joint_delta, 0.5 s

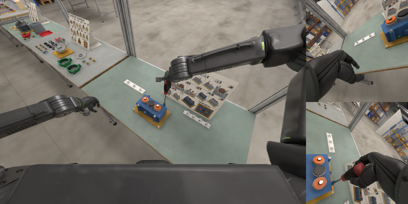R joints 114 31 -123 118 58 -60 95, 505 -78 1145, -1 0 -100, 100 7 -1, 25, tips 11 21 104, 20 59 105, 5 56 105, -8 36 47, -18 35 42. L joints 35 87 -61 127 42 -42 50, 421 323 1043, 0 0 -100, -99 17 0, 10, tips 13 -24 105, 13 -56 106, 5 -37 62, -9 -34 55, -18 -33 50. Torso joints 892. Base. Head 0 56. Camera 125 1 1550, 56 0 -83, 0 -100 0

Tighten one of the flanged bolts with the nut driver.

R488464519490518403622485t509526490i497483495m500490496r500500500l501499500 L500500500500500500501499t500500500i500500500m500501499r500500500l500500500 B500500500 E499500
